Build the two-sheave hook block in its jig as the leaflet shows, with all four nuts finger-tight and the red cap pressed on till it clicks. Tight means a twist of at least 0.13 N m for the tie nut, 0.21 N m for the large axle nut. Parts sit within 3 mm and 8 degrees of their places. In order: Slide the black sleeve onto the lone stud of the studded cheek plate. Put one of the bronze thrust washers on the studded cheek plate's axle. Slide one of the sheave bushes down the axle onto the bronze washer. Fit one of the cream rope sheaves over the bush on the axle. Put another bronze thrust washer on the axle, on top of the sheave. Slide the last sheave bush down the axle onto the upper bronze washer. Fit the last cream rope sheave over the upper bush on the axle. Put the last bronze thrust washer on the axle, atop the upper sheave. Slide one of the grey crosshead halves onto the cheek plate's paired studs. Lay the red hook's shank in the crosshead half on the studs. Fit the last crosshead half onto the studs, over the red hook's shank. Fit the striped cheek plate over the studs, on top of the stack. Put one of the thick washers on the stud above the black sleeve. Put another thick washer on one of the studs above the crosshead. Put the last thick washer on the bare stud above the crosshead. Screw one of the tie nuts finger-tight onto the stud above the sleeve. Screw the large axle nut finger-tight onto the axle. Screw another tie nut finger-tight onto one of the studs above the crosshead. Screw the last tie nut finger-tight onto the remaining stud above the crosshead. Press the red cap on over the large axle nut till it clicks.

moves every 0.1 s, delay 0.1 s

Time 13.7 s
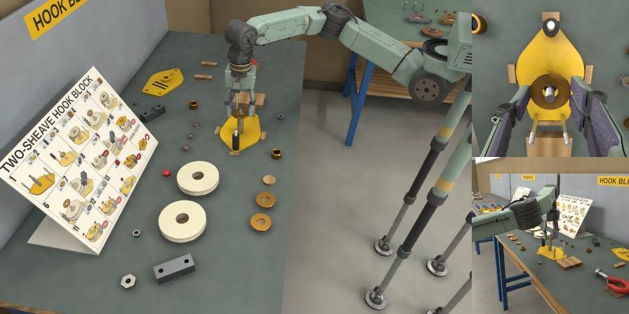C543 R505666488500600500402500518052e579616538

hold
R500504499
R501507499
R501508500
R500506501
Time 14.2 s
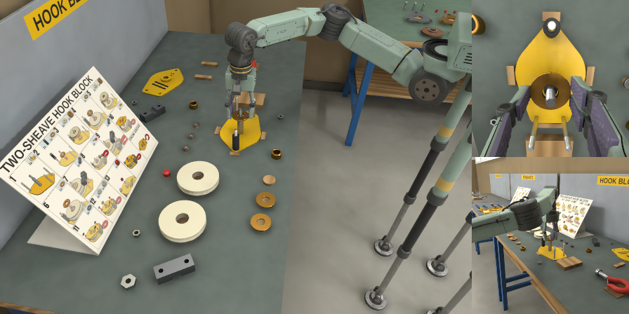C543 R505668487500600500402500518052e579617539

hold
hold
hold
R500510500
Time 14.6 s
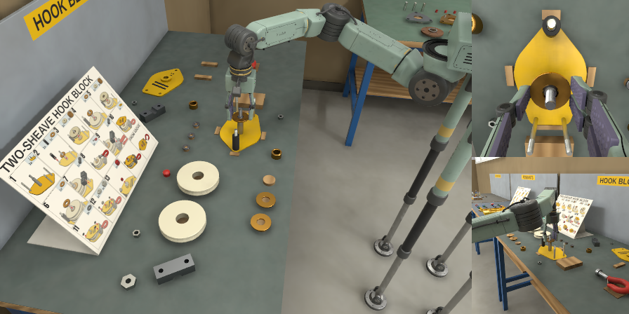C543 R505669488500600500402500518052e579617539

R500520500
R500528500
R500527500
R501525500
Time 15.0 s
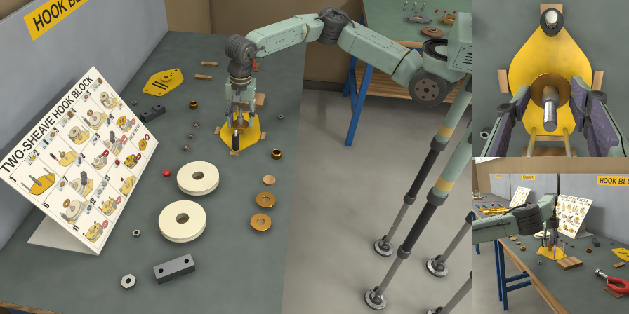C543 R505678488500600500402500518052e578621540

R500520500
R500511500
R500504500500500500514
R501501500500500500513
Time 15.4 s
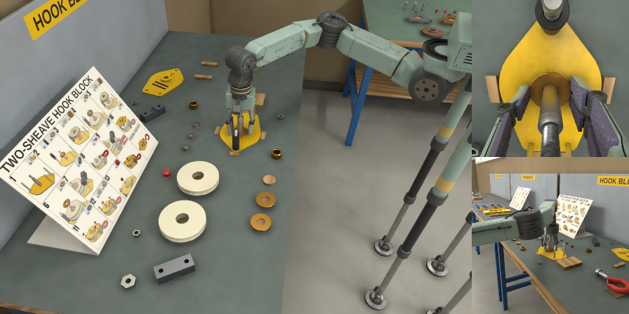C543 R505684488500600500402500518052e578625541

hold
hold
hold
hold
R499487500
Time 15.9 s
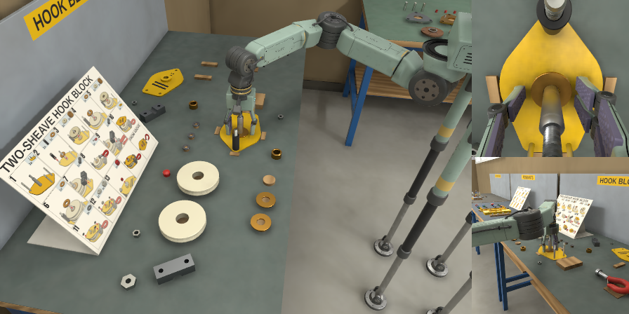C543 R505685488500600500402500518065e578625541

R499473500
R500459499
R501453500
R500447500
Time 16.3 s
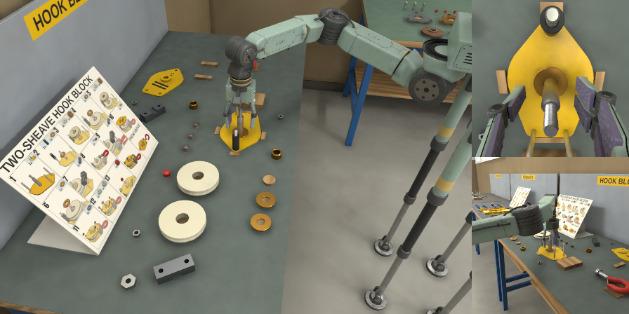C543 R505675488500600500402500518065e578620540

R503450497500500500487
R513466486
R524488475
R530509469
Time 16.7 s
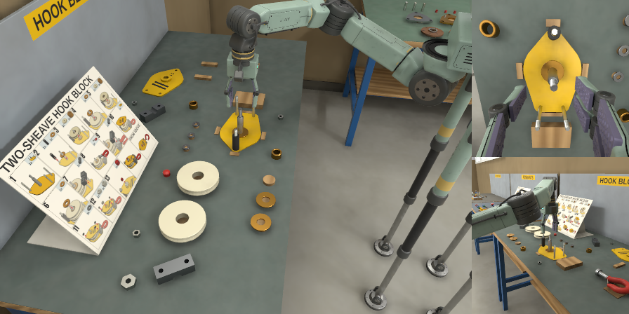C543 R507655485499600500402499518061e580611537

R532521467
R533527466
R532527467
R531529468
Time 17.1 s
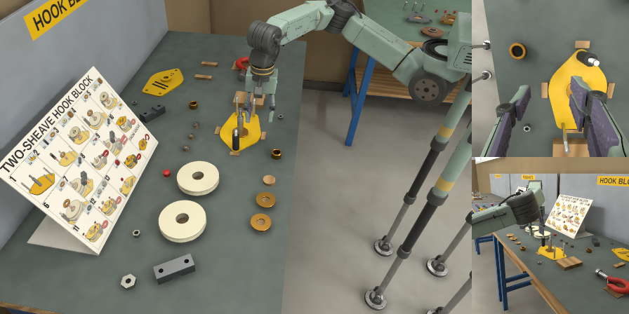C543 R521662472499600500402499518052e581611538

R528528472
R519525481
R509521491
R502512497
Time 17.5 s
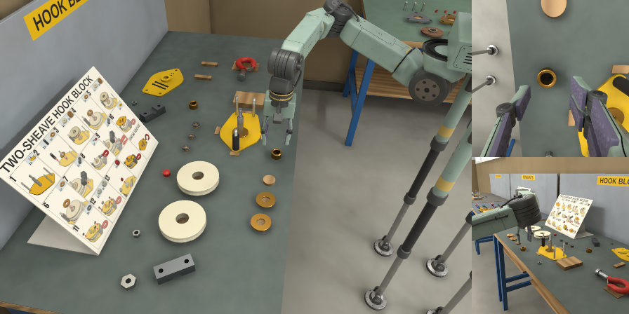C543 R532673460499600501402499518052e579614537

R501505499
hold
hold
R500508500
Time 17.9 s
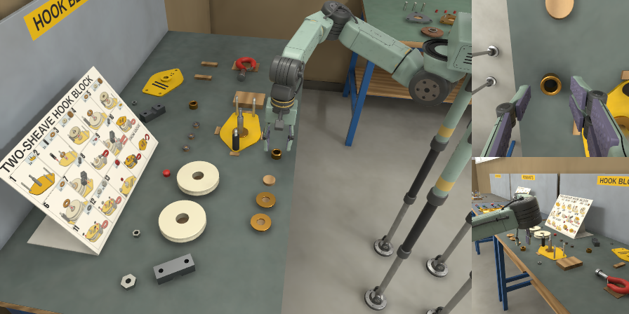C543 R533677459500600500402500518052e578615538

R500516500
R500520500
R500517500
R500510500
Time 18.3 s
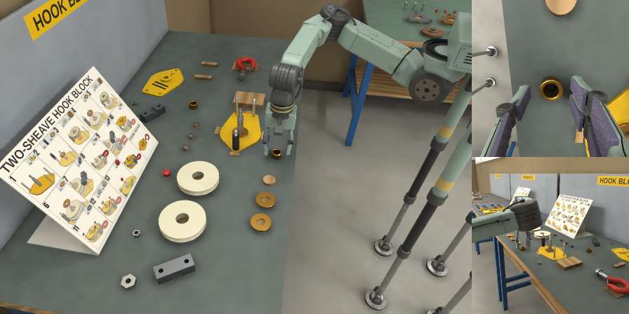C543 R533682459500600500402500518052e578618538

R500503500
hold
R500500500500501500464
hold
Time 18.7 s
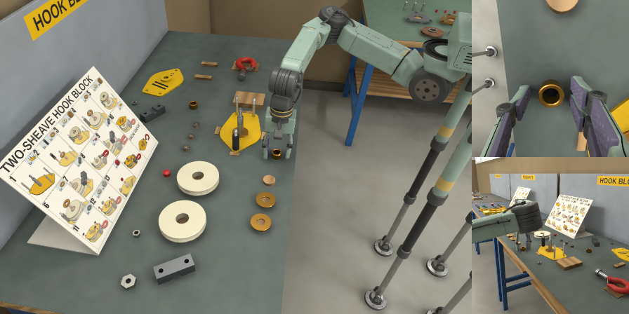C543 R533685459500600500402500518052e577619538

hold
hold
hold
hold
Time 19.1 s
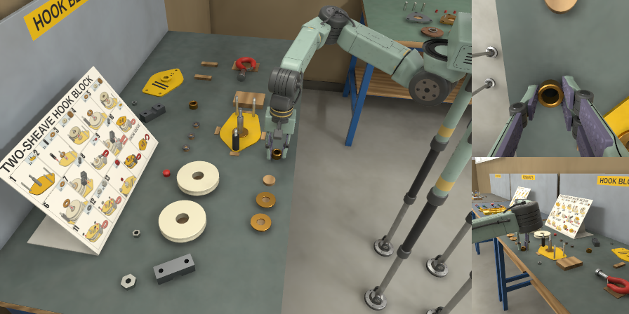C543 R533685459500600500402500519030e577619538

hold
hold
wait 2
R498488503
R494475507
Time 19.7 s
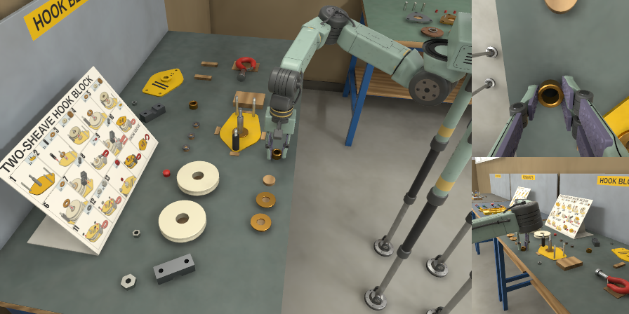C543 R533685459500600500402500519030e577619538

R484465516
R475464525
R469464531
R469464532
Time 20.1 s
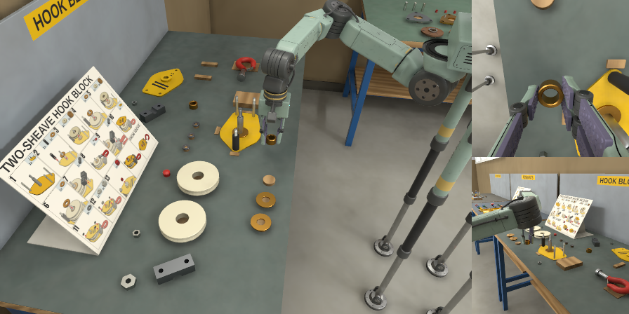C543 R526672466500600500402500519030e580614539

R469464531
R469467531
R469474531
R472485528
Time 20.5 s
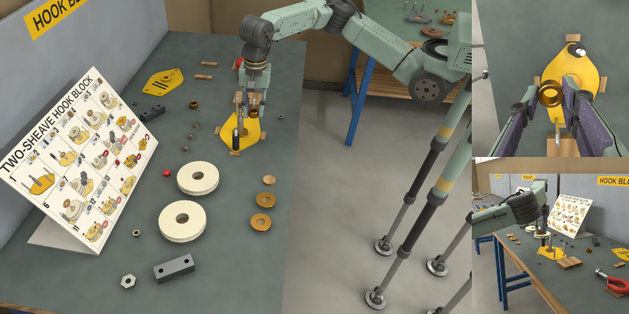C543 R513657479500600499402500519030e580610538

R482506519
R492524508
R498529501
R500524500
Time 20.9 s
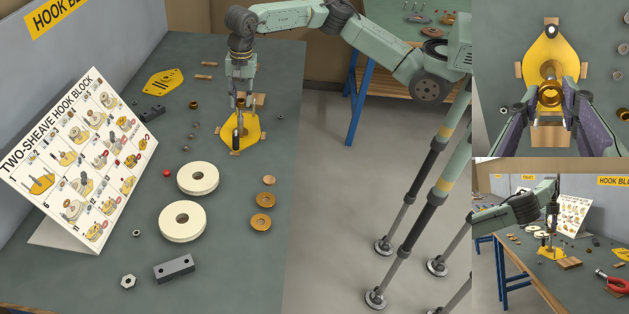C543 R505658488500600500402500519030e579612537

R500513500
hold
hold
hold
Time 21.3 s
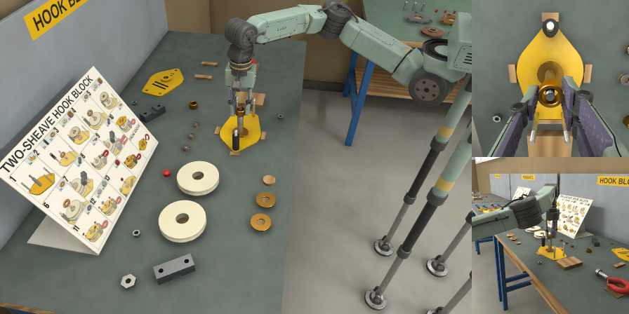C543 R505664488500600500402500519030e579615538

R501504499
R501507499
R500508499
R500506500
hold
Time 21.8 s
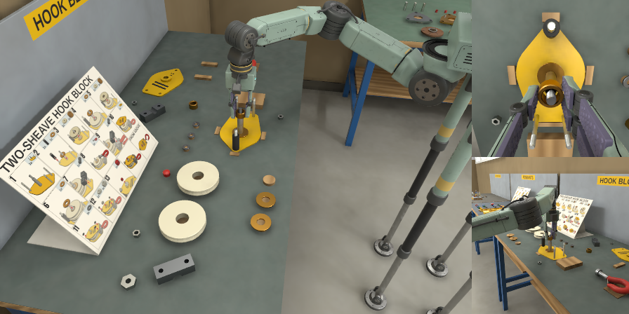C543 R505667487500600500402500519030e579616539

hold
R500500500
hold
R500501500
R500509500
R500519500
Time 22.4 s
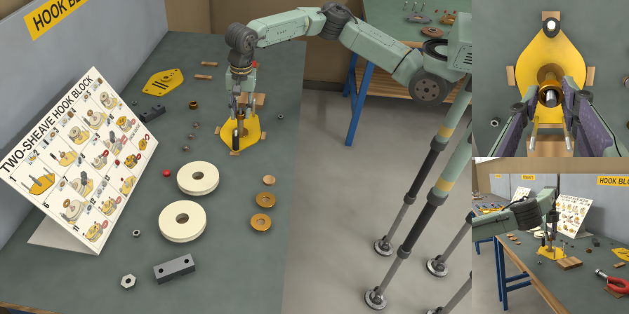C543 R505668487500600500402500519030e579616539

R500525500
R500525500
R500523500
R500518500
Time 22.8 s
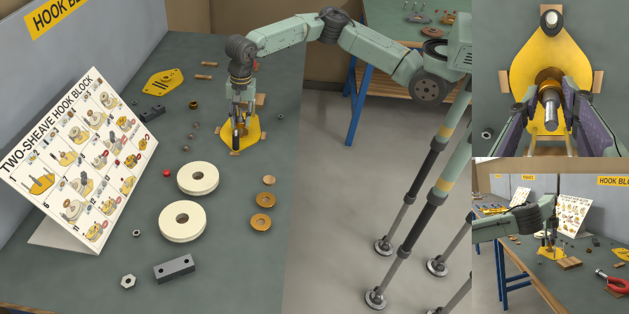C543 R505677487500600500402500519030e578621540

R500510500
R500504500500500500514
R500500500500500500512
hold
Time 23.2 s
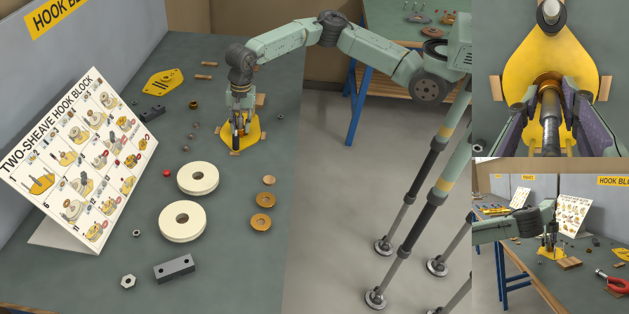C543 R505682487500600500402500519031e578623541

hold
hold
hold
R500487500
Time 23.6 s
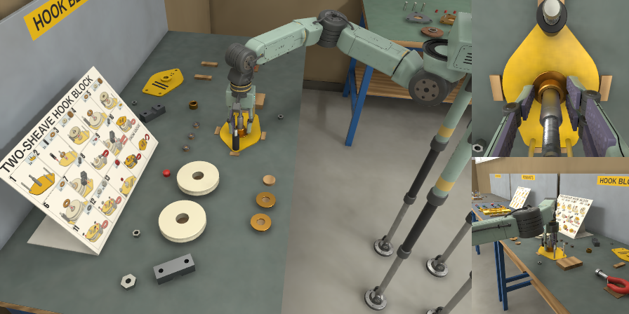C543 R505682487500600500402500519042e578623541

R500473500
R500459499
R502451498500501500540
R508455491500507500540
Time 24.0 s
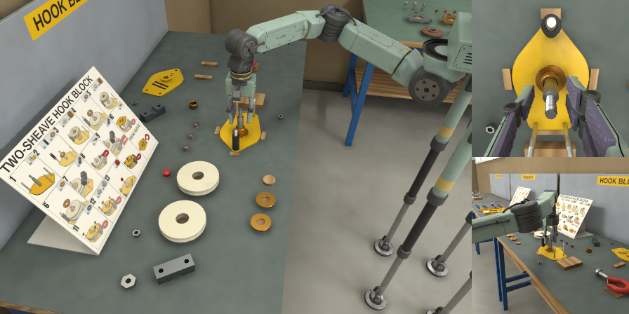C543 R505669487500600500402500519042e579618539

R515461483500512500540
R520469477500516500540
R523474474500518500540
R523481474500519499540
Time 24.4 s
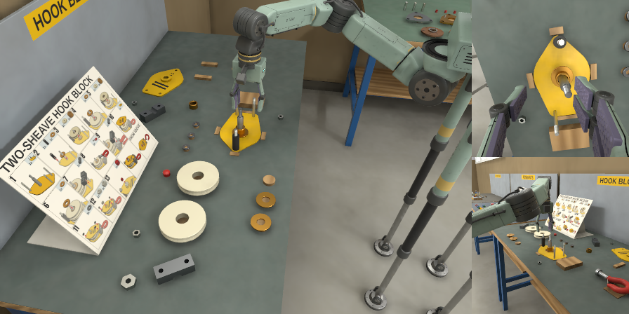C543 R512654480499600500407499537067e581609537

R521490476500517499540
R515508483499512499540
R509524490499507500500
R503528496
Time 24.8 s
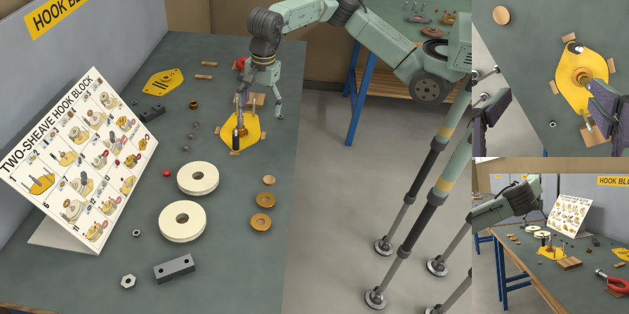C543 R519653471500600500417500556102e582604535

R501523499
R500512500
hold
hold
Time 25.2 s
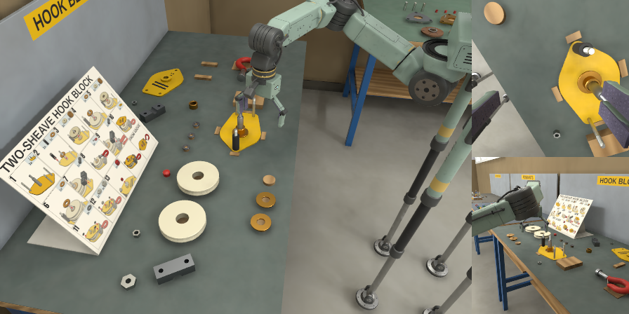C543 R520661470499600500418500557120e581607537

B501500501
B507503505
B518508512
B531514520
B543520528
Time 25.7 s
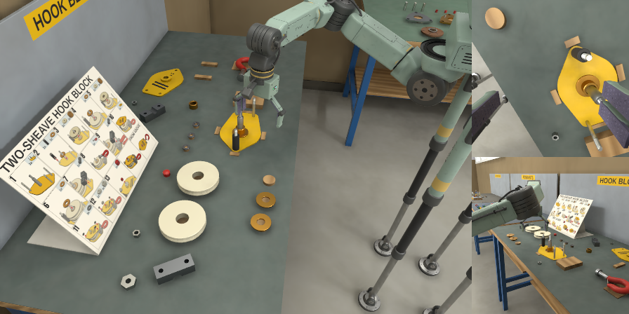C543 R517660468499600500417499556120e577607535

B551524534
B555526538
B556526538
B555526537
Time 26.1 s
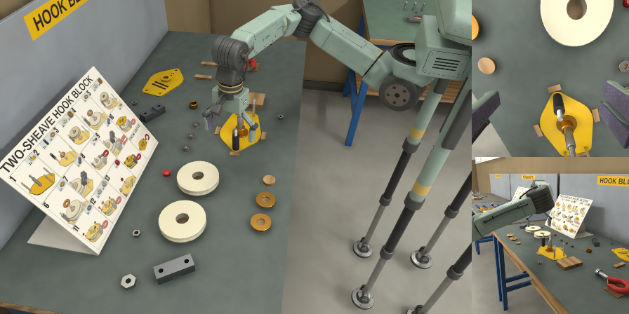C543 R494661450499600500412500548120e548607522

B549523533
B542519529
B531514522
R501499501500501500500 B518509513
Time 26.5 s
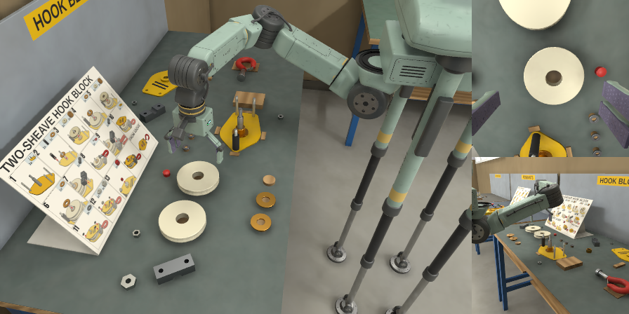C543 R473661428500600500408500538120e520607506

hold
hold
hold
hold
